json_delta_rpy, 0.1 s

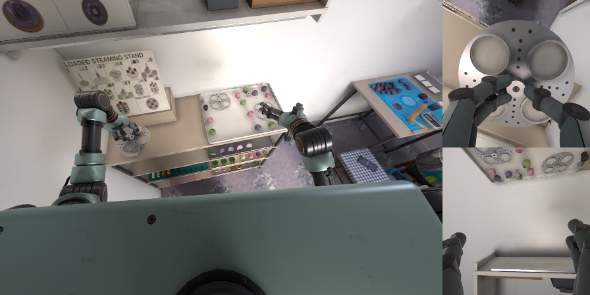R 499 -268 1200, 91 0 -42, 0 100 0, 126, tips 0 -75 146, 12 74 147, -12 74 147. L 498 401 1045, 0 0 -100, -56 83 0, 13, tips 0 18 144, 12 -13 146, -12 -13 145. Base. Camera 114 -2 1658, 43 -3 -90, -7 -100 0

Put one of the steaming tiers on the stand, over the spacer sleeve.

{"right": {"position": {"x": 0.2, "y": -0.4, "z": -0.2}}, "left": {"position": {"x": 0.2, "y": -0.3, "z": 0.0}, "grip": 0.00}}
